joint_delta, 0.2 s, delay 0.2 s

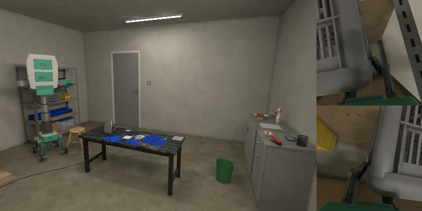R joints 90 59 62 78 -9 -4 -76, 709 -460 1025, 82 33 -48, -37 93 1, 11. L joints 81 -16 72 72 30 100 -64, 565 -98 1027, 81 33 -48, -37 93 1, 11. Torso joints 449. Base. Camera -3472 910 1512, 65 -74 -19, -75 -66 1

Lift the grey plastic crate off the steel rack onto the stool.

R493508514508497503494489 L501499493510490506511489 B500501500
